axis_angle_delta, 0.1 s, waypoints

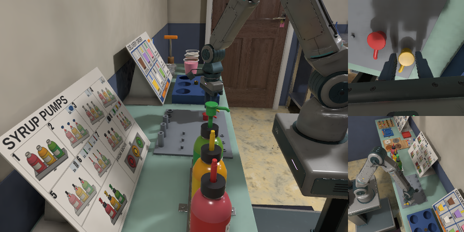R 417 -163 836, 0 -1 -100, 42 -91 1, 34. Camera 471 778 1265, 9 -89 -45, -100 -10 0

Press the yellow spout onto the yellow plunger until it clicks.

position: 0.1 0.0 -0.3; rotation: 0.07 -0.67 0.74 0.5
